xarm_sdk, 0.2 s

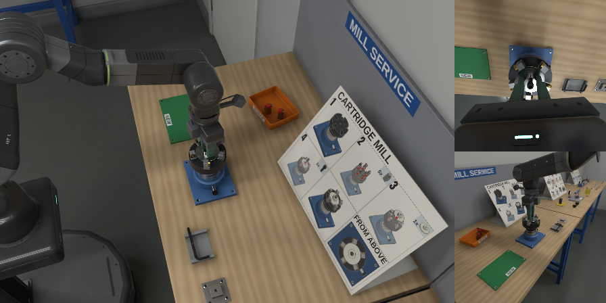R 621 -71 148, 0 0 -100, 14 -99 0, 24. Camera 462 -712 1025, 19 56 -80, 95 -32 0
arm.set_servo_cartesian([621.4, -70.7, 147.8, 179.8, -0.1, 7.8])
arm.set_gripper_position(183)

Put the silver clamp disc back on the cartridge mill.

arm.set_servo_cartesian([621.5, -70.4, 148.5, 179.8, -0.1, 7.8])
arm.set_gripper_position(298)
